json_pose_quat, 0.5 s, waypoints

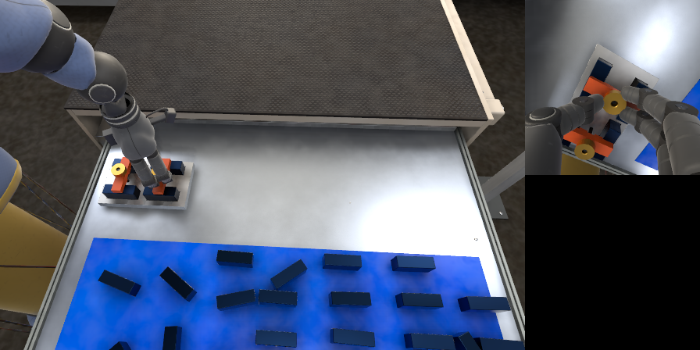R 527 206 85, 1 1 -100, 55 -83 0, 20, tips 0 -22 176, 15 20 178, -15 20 177. Base. Camera 848 -98 670, -12 49 -86, 98 20 -3
{"arm": {"position": [0.527, 0.206, 0.085], "rotation": [0.002, -0.958, -0.288, -0.004], "gripper": 0.020, "thumb": [0.000, -0.022, 0.176], "index": [0.015, 0.020, 0.178], "middle": [-0.015, 0.020, 0.177]}, "base": [0.000, 0.000, 0.000]}

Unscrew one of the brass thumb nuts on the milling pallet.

{"arm": {"position": [0.528, 0.205, 0.086], "rotation": [0.000, -0.704, -0.710, -0.005], "gripper": 0.006, "thumb": [0.000, -0.018, 0.175], "index": [0.015, 0.016, 0.177], "middle": [-0.015, 0.017, 0.177]}}
